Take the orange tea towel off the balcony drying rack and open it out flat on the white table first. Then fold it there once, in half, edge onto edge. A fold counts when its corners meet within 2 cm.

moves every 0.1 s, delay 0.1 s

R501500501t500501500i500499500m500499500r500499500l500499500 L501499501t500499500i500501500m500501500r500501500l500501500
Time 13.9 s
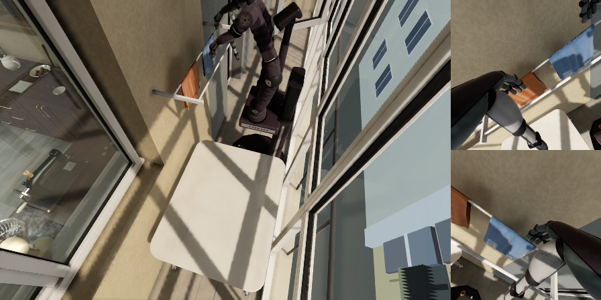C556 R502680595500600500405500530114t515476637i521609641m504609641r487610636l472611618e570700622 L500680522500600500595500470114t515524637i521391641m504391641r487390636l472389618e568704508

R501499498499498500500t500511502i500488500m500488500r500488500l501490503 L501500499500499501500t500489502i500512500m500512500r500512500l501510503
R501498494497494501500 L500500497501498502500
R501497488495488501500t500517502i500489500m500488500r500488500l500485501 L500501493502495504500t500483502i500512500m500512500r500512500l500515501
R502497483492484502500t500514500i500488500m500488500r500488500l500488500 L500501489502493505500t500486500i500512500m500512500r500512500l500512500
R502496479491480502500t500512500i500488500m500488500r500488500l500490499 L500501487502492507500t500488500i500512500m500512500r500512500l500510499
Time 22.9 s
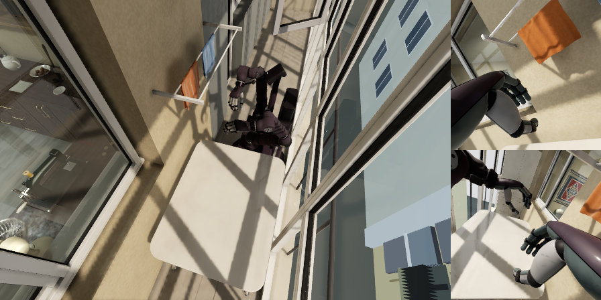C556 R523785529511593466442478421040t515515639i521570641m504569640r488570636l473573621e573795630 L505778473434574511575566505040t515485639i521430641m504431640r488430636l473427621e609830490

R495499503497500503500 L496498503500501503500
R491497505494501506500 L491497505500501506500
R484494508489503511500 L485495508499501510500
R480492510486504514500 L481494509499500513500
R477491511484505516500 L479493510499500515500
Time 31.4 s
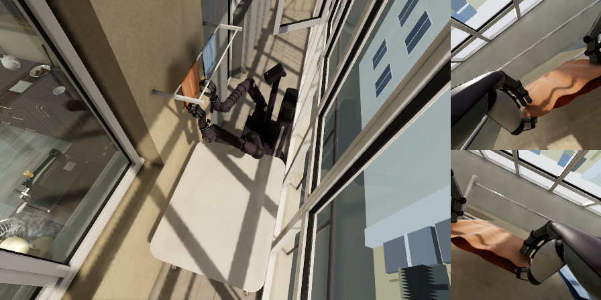C556 R457748543420440499560421483026t515522639i521561641m504563640r488562636l473564621e549803617 L443751498423446533449584518025t515478639i521439641m504437640r488438636l473436621e557831467

Rt500504500i500495500m500496500r500495500l500495500 Lt500496500i500505500m500504500r500505500l500505500
Ri500495500m500496500r500495500l500495500 Lt500496500i500505500m500504500r500505500l500505500
Rt500504500i500495500m500496500r500495500l500495500 Lt500496500i500505500m500504500r500505500l500505500
Rt499504500i500495500m500496500r500495500l500495500 Lt500496500i500505500m500504500r500505500l500505500
Rt499504500i500495500m500496500r500495500l500495500 Lt500496500i500505500m500504500r500505500l500505500
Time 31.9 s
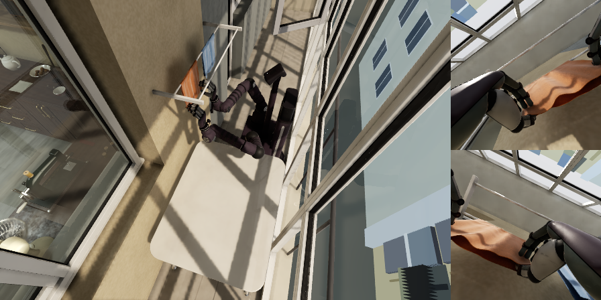C556 R457748543420440499560421483013t516527640i521554641m504557640r488554636l473557621e549803617 L443751498423446533449584518013t515473640i521447641m504443640r488446636l473443621e557831467

Rt500504500i500494500m500496500r500495500l500495500 Lt500496500i500505500m500504500r500505500l500505500
Rt500505500i500494500m500496500r500495500l500495500 Lt500496500i500506500m500504500r500505500l500505500
Rt500505500i500494500m500496500r500495500l500495500 Lt500495500i500506500m500504500r500505500l500505500
Rt500505500i500494499m500496500r500495500l500495500 Lt500495500i500506500m500504500r500505500l500505500
Rt500505500i500495499m500496500r500495500l500495500 Lt500495500m500504500r500505500l500505500
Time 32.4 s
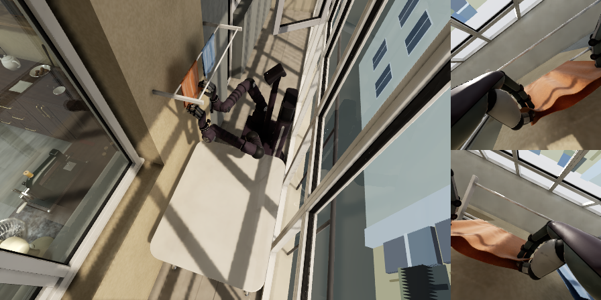C556 R457748543420440499560422483001t515532640i521546642m504550640r487546636l473549621e549803617 L443751498423446533449584518001t515468640i521454642m504450640r487454636l473451621e557831467

Rt500507499m500495500 Lt500493500m500504501
Rt500508499m500495500 Lt500492499m500504500
Rt500503499i499497499m500495500 Lt500497499m500505500
Rt501505498i499495498m500499499 Lt500493498i499506497m500501499
Rt502512497i498492497m500497498 Lt501487496i498509496m500502499
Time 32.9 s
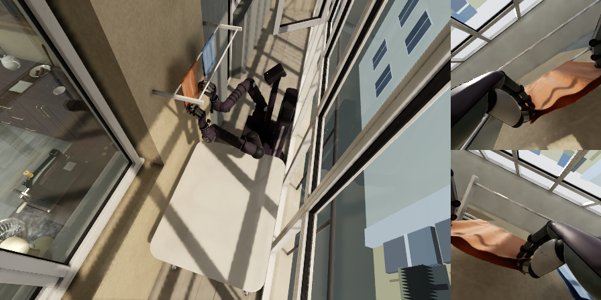C556 R457748543420440499560422483000t514533641i522545642m504546642r487542636l473545621e549803617 L443751498423446533449584518000t515467641i522454643m504455641r487458636l473455621e557831467

Rt502518494i498490495m500496497 Lt502481494i498512495m500502498
Rt502521493i498489494m500495497 Lt502479493i497513494m500504498
hold
hold
Ri497489495
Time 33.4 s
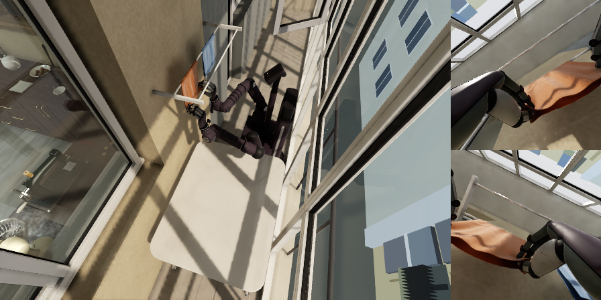C556 R457748543420440499560422483000t514534640i522545641m503547641r487542636l473545621e549803617 L443751498423446533449584518000t514465640i521453643m504455640r487458636l473455621e557831467

hold
hold
hold
hold
hold
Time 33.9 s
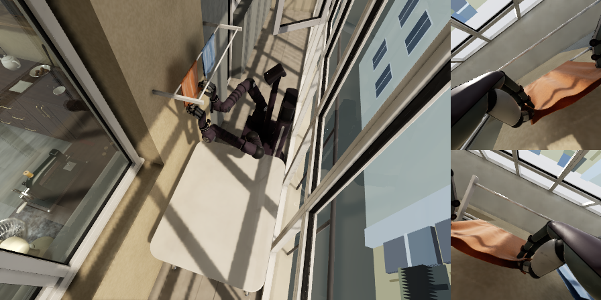C556 R457748543420440499560422483000t513535640i521545642m503547641r487542636l473545621e549803617 L443751498423446533449584518000t514465640i521453643m504455640r487458636l473455621e557831467

hold
hold
R503502500500499497500 L504502500500498497500
R506506499499497493500 L506505499499496494500
R509510499499494487500 L509509498499493489500
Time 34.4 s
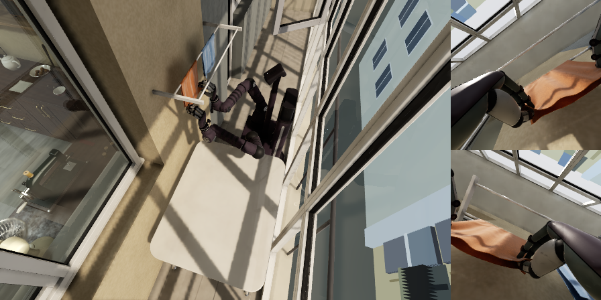C556 R457749543419441498558421483000t513535640i521545642m503547641r487542636l473544621e549803617 L443751498421447532450585517000t514465640i521453643m504455640r487458636l473455621e557831467

R511515498499492483500 L511512497498491486500
R511519497499492480500t503518494m501493497 L511515497498489484500
R512519497498491479500 L511516496498489483500
R513517497498491479500 L512516497498489482500
R513517497498491478500 L512515496498489482500
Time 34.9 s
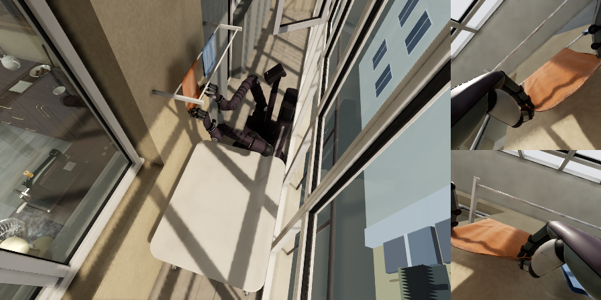C556 R460756541408462490539408491000t513537639i521545642m504547641r487542636l473544621e556800623 L446758495409465521466594510000t514465640i521453643m504455640r487458636l473456621e572829470

R512517497499491478500 L511515497498489482500
R511518497499491479500 L510515497498488482500
R510518498498491479500 L510516497498488482500
R510518497498491479500 L509516497498488482500i499514493
R508517497498491479500 L507516495498489482500
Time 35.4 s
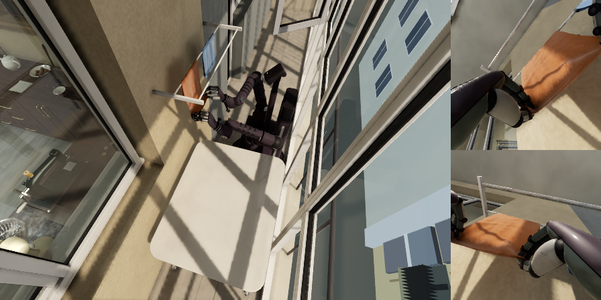C556 R464765539403490479511401496000t513537639i521546642m504547641r487542636l473544621e563797630 L450766492401489506490599504000t514465640i521453643m504455640r487458636l473456621e588822482

R505517495499492480500 L504515494498490482500
R498515492500493481500 L497514490498492481500
R490515487501495482500 L489512486498494480500
R480513481501497484500 L478511481499496479500
R471512477502499486500 L469510476499498478500
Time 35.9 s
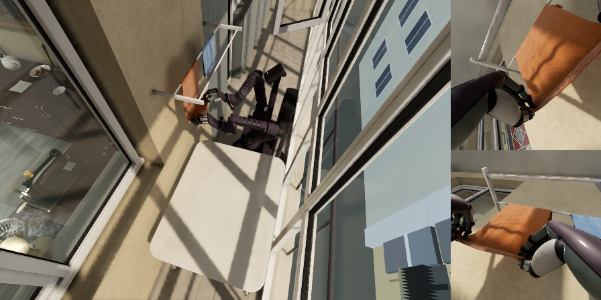C556 R463773535406516469484401497000t513538639i521546642m504547641r487542636l473544621e566796633 L449773488401516494516599501000t515465640i523453643m504455640r487458636l473456621e596814499

R465511474503500487500 L463509473499500478500
R461510473503500488500 L460509471499500478500
R460510472503501489500 L459509470500500478500
R460510473503501489500i498487494 L460508471500500478500
R465509477503501491500 L465507474500500480500
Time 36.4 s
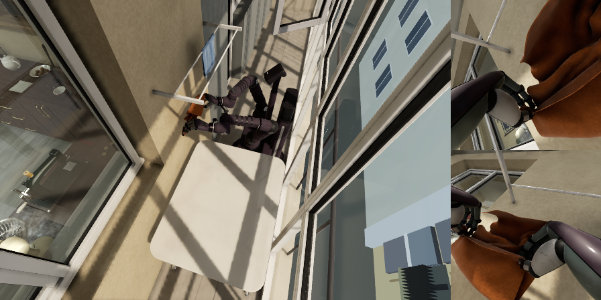C556 R449779524411534471466406494000t513538639i521546642m504547641r487542636l473544621e554800622 L434779476411546494546589500000t515465640i523454643m504455640r487458636l473456621e580805503

R472507482502500493500 L472505479499500484500
R483504490501500496500 L483503488
R492501496 L492500495499500496500
L498499499500500499500
hold
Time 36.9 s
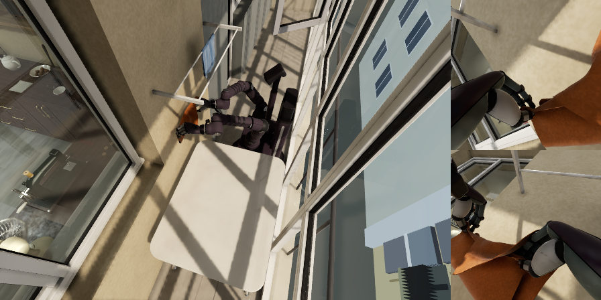C556 R440782517414542472458410491000t514538639i522546642m504547641r487542636l473544621e544807612 L425782469421561494561579499000t515465640i523454643m504455640r487458636l473456621e564802503

hold
hold
hold
hold
hold
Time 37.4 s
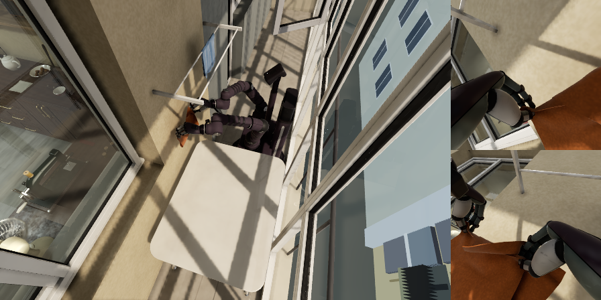C556 R439782517414542472458409492000t514538639i522546642m504547641r487542636l473544621e544807611 L425782469421561494561579500000t515465640i523454643m504455640r487458636l473456621e563802502

hold
hold
hold
hold
hold
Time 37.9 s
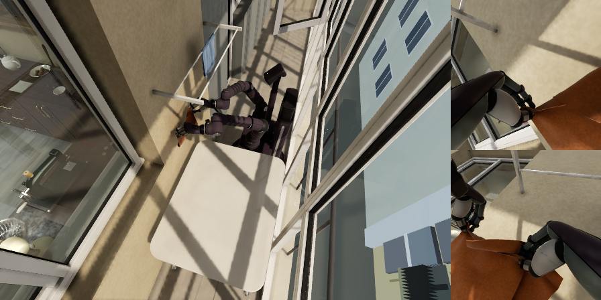C556 R439782517414542472458409492000t514538639i522546642m504547641r487542636l473544621e544807611 L425782469421561494561579500000t515465640i523454643m504455640r487458636l473456621e563802502

hold
hold
hold
hold
hold
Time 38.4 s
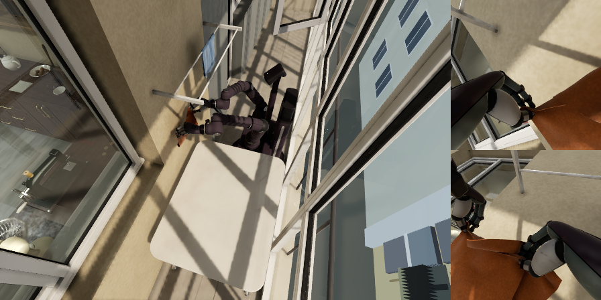C556 R439782517414542472458409492000t514538639i522546642m504547641r487542636l473544621e544807611 L425782469421561494561579500000t515465640i523454643m504455640r487458636l473456621e563802502

hold
hold
hold
hold
hold
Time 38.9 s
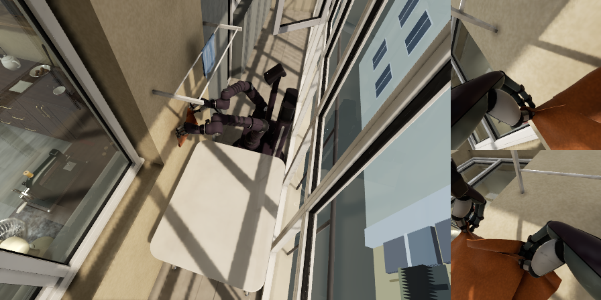C556 R439782517414542472458409492000t514538639i522546642m504547641r487542636l473544621e544807611 L425782469421561494561579500000t515465640i523454643m504455640r487458636l473456621e563802502

hold
hold
hold
hold
R513529497504497482500 L514529497501501483500
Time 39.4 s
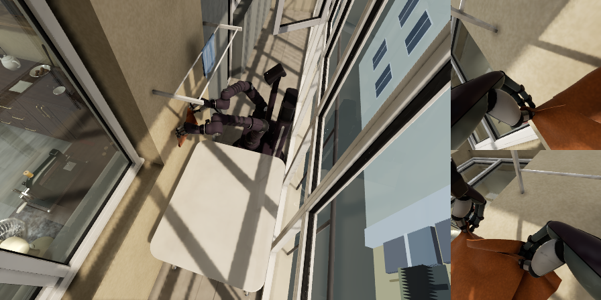C556 R439782517414542472458409492000t514538639i522546642m504547641r487542636l473544621e544807611 L425782469421561494561579500000t515465640i523454643m504455640r487458636l473456621e563802502

R526559492507494465500 L526561492502503465500
R542585486510490448500 L542588487502504449500
R559597478512487439500 L557601482503505439500
R561587478512486442500 L560590482503504443500
R546557484508489460500 L545558488502503461500
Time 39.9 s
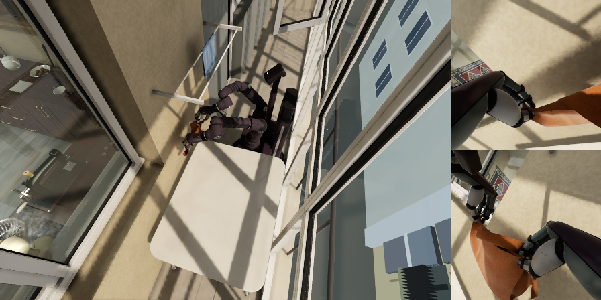C556 R457816511460588473415454476000t514538639i522546642m504547641r487542636l473544621e536811612 L443816464472596499596528497000t515465640i523454643m504455640r487458636l473456621e558801504

R525526493 L525526495501502480500
hold
R500497502500500500500 L499496502500500500500
R490486505499502508500 L489485505499499508500
R480472509497504517500 L479471508499499517500
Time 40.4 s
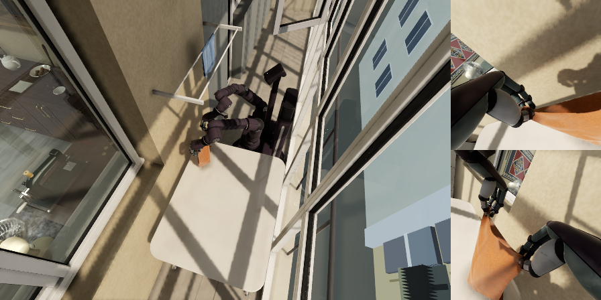C556 R464822510477594474410469470000t514538639i522546642m504547641r487542636l473544621e534814611 L449823463488599500599512496000t515465640i523454642m504455640r487458636l473456621e555801504

R471459513495505526500 L471457511498498526500
R467449515493506532500 L467448512498497532500
R466443515493507535500 L466441513498497535500
R469440514493507536500 L469439512498497535500
R473440512493507535500 L473439510498498534500
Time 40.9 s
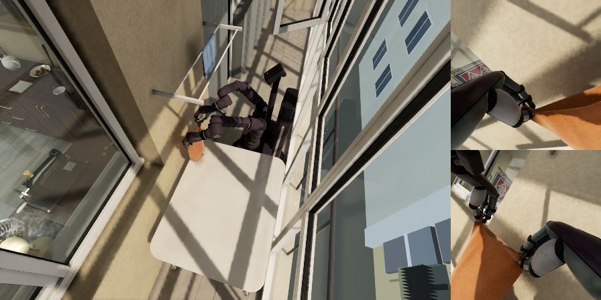C556 R449804514442576471426436480000t514538639i522546642m504547641r487542636l473544621e538810614 L434804467452588497588548499000t515465640i523454642m504455640r487458636l473456621e560801504

R478444509493506532500 L478443508499498532500
R483451508494505528500 L483451506499498527500
R489463506496504521500 L489463504499498521500
R494477504 L494477503
hold
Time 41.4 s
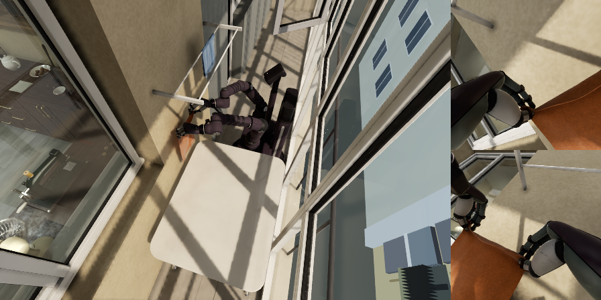C556 R439782518415545472456411491000t514538639i522546642m504547641r487542636l473544621e544807611 L424782469422562494563578500000t515464640i523454642m504455640r487458636l473456621e562802503

hold
hold
hold
R502499501
hold
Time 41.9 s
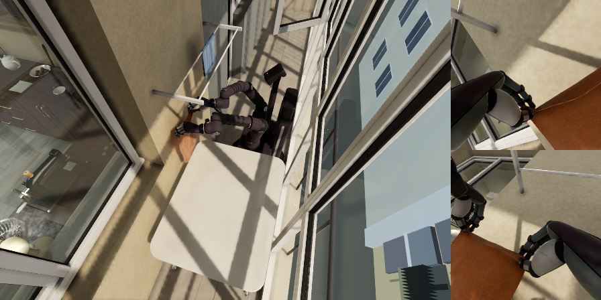C556 R439781518414543472458410491000t514538639i522546642m504547641r487542636l473544621e544807611 L424781470421561494561579500000t515464640i523454642m504455640r487458636l473456621e562802503

hold
hold
hold
hold
hold
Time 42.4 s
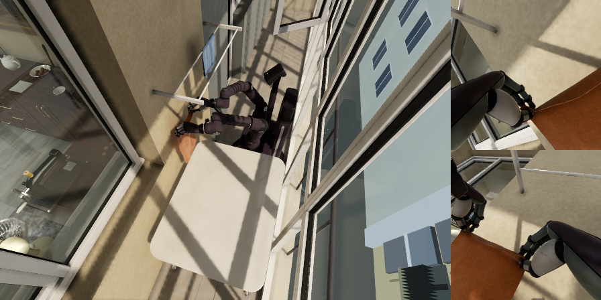C556 R439781518414543472458410491000t514538639i522546642m504547641r487542636l473544621e544807611 L424781470421561494561579500000t515464640i523454642m504455640r487458636l473456621e562802503

hold
hold
hold
hold
hold
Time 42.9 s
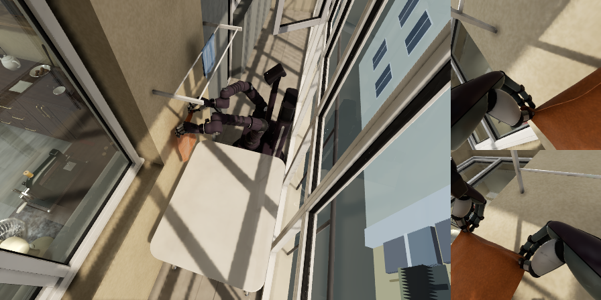C556 R439781518414543472458410491000t514538639i522546642m504547641r487542636l473544621e544807611 L424781470421561494561579500000t515464640i523454642m504455640r487458636l473456621e562802503

hold
hold
hold
hold
hold
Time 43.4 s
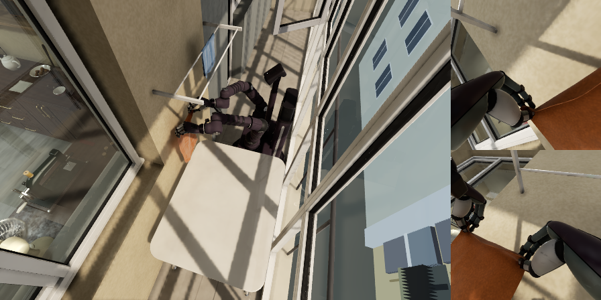C556 R439781518414543472458410491000t514538639i522546642m504547641r487542636l473544621e544807611 L424781470421561494561579500000t515464640i523454642m504455640r487458636l473456621e562802503

hold
hold
hold
hold
hold
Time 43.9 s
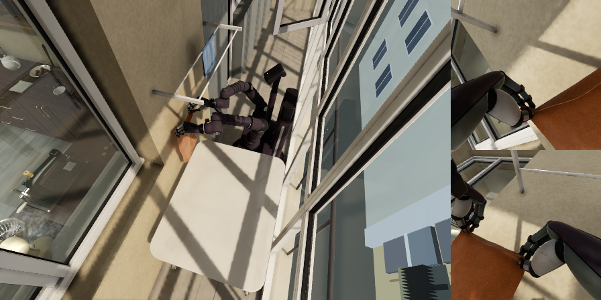C556 R439781518414543472458410491000t514538639i522546642m504547641r487542636l473544621e544807611 L424781470421561494561579500000t515464640i523454642m504455640r487458636l473456621e562802503

hold
hold
hold
hold
hold
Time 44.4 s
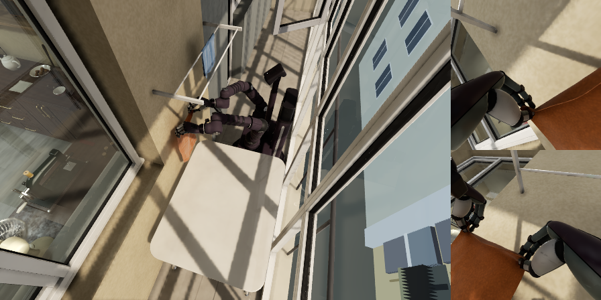C556 R439781518414543472458410491000t514538639i522546642m504547641r487542636l473544621e544807611 L424781470421561494561579500000t515464640i523454642m504455640r487458636l473456621e562802503

hold
hold
hold
hold
R511503499500499498500 L511502497501501499500
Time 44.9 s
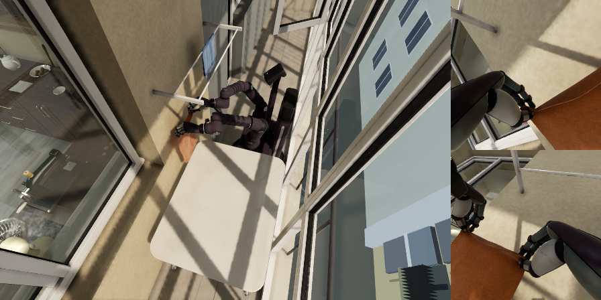C556 R439781518414543472458410491000t514538639i522546642m504547641r487542636l473544621e544807611 L424781470421561494561579500000t515464640i523454642m504455640r487458636l473456621e562802503

R522508496500497496500 L522506494501501497500
R537514491500495492500 L538511489502502495500
R547518489500494489500 L548515486503503493500
R552523487501493487500 L554520484503504492500
R552526487501492486500 L555524483503504492500
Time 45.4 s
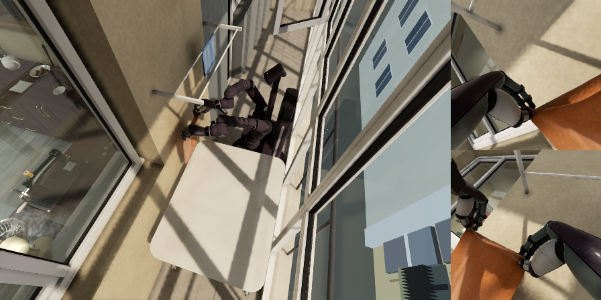C556 R450786514420551468450414489000t514538639i522546642m504547641r487542636l473544621e547805614 L436785466424565497565576500000t515464640i523454642m504455640r487458636l473456621e569803501

R549531487501492486500 L552530484504504491500
R546535488501492485500 L549535485504504491500
R543539489501492485500 L545540486504504491500
R541542489501492484500 L543543487504504491500
R539543490501492484500 L542546487504504490500
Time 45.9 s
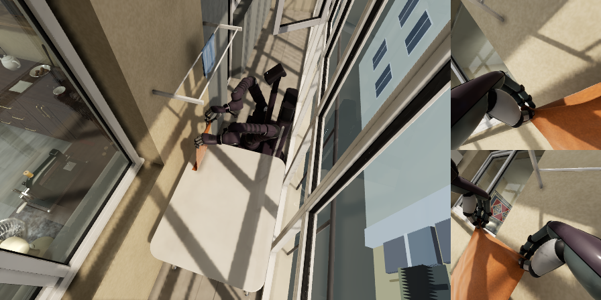C556 R470801508436565460436426482000t514538639i522546642m504547641r487542636l473544621e552801620 L456799460432573505573568500000t515464640i523454642m504455640r487458636l473456621e585810497

R539544489501491485500 L541547487504505490500
R538544489501491485500 L541547487503505490500
R538545489501491485500 L541547487503505490500
R537545489502492484500 L541547488503504490500
R538545489502493485500 L541547487504504490500
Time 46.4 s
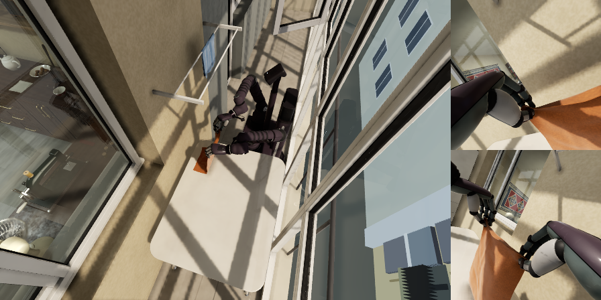C556 R487820503456577455424441473000t514539639i522546642m504547641r487542636l473544621e552801625 L473818454443581512582558498000t515464640i523454642m504455640r487458636l473456621e596817493

R538545489502495485500 L541547487503504490500
R539545488503497486500 L541547488502505490500
R539545488504501487500 L541547488501505490500
R539545487505504487500 L540548488500504489500
R540545487505506488500 L540547488499504489500
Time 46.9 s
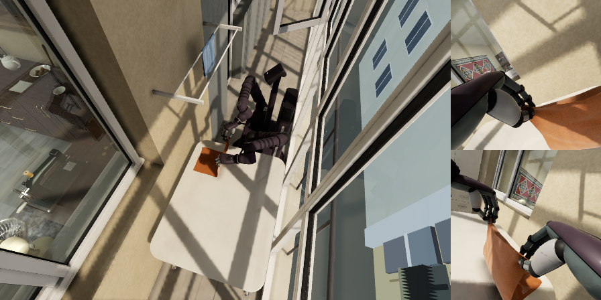C556 R504839497474586456415458467000t514539639i522546642m504547641r487542636l473544621e551801623 L490838449455587518588547495000t515464640i523454642m504455640r487458636l473456621e604824492

R539546487506507488500 L540547489499504489500
R540545487506507488500 L540546489499504490500
R539545487506507488500 L540547488499504490500
R539545487506507488500 L540546489499504490500
R539545487506507489500 L539546489498504490500
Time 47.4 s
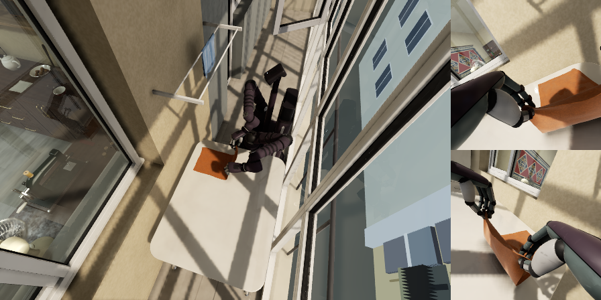C556 R522861491487593466406478474000t514539639i522546643m504547641r487542636l473544621e551804609 L509860443470593519594532489000t515464640i523454642m504455640r487458636l473456621e612831492

R538544487506508489500 L538544489498504490500
R537541488506507489500 L537542490499504490500
R535537489506507490500 L535538491499504490500
R532532490505506490500 L533533492499504491500
R531528490505506491500 L531529493499503492500
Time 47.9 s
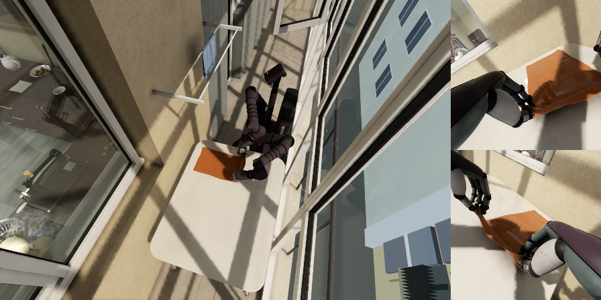C556 R536876487497596474402492482000t514539639i522546643m504547641r487542636l473544621e551808598 L524876439482597519597521484000t515464640i523454642m504455640r487458636l473456621e615834493

R528525491504505491500 L529525493499503492500
R524520492504505493500 L525521494499502493500
R519515494503504494500 L520516496499502495500
R512509496 L512510498
L506505500500501498500
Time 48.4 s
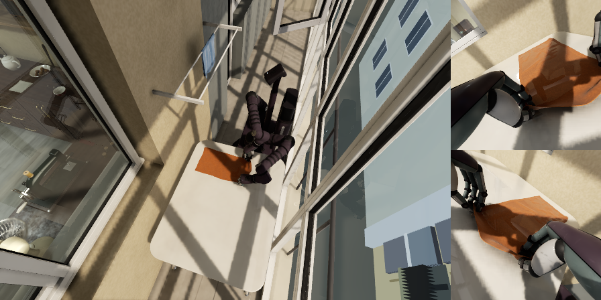C556 R547885483506598479401504489000t514539639i522546643m504547641r487542636l473544621e552813588 L535886436492598518597512481000t515464640i523454642m504455640r487458636l473456621e616836493

hold
R500500501
hold
hold
hold
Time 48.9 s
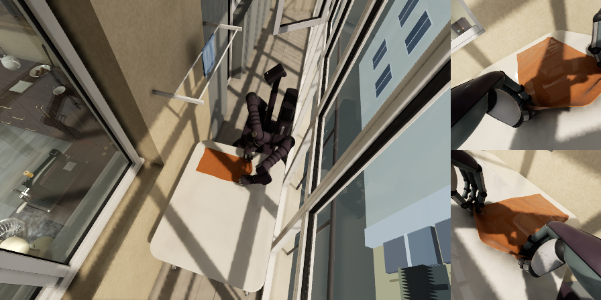C556 R548886483507598479401505490000t514539639i522546643m504547641r487542636l473544621e552814587 L536887436493598518597511480000t515464640i523454642m504455640r487458636l473456621e616836493

hold
R498500501 L498499501
hold
L498499501
hold
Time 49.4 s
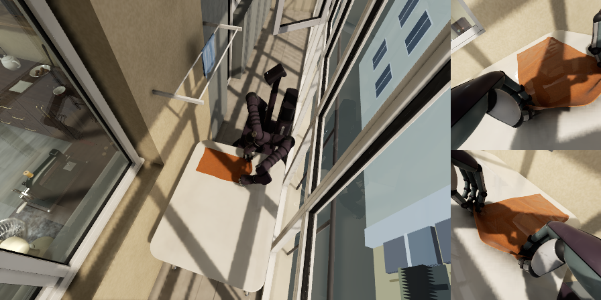C556 R548886483507598479401505490000t514539639i522546643m504547641r487542636l473544621e552814587 L536887436493598518597511480000t515464640i523454642m504455640r487458636l473456621e616836493

R499499501
hold
hold
Rt502512495i498489494m501496497r500502500l500502500 Lt502484494i497511494m500502498r500498500l500498500
Rt502502498i499499496m501503498r500508500l500507500 Lt501495497i498501497m500495499r499492500l500493500
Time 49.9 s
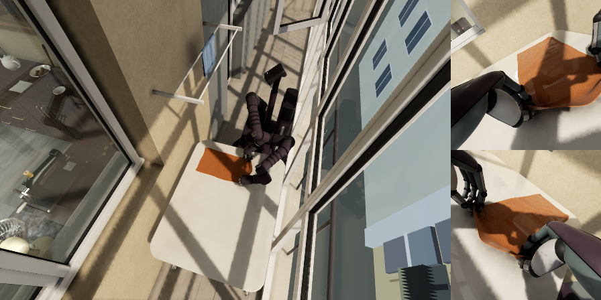C556 R548886483507598479401505490000t514539639i522546643m504547641r487542636l473544621e552814587 L535886436493598518597511480000t515464640i523454642m504455640r487458636l473456621e616836492

Rt501490500i499509498m500510499r499516501l500511500 Lt500507499i499490499m500488500r499484501l500490500
Rt501486501i499513499m500512500r500512500l500514500 Lt500512500i499487499m500486501r500488500l500486500
Rt501484502i499512500m500510501r500510500 Lt501514501i499488499m500489501r501490500
Rt500492501i500506500m500504500l500508500 Lt500508500i499494499m500495500r501495499l500492500
Rt500498500 Lt500502500i500499500m500499500
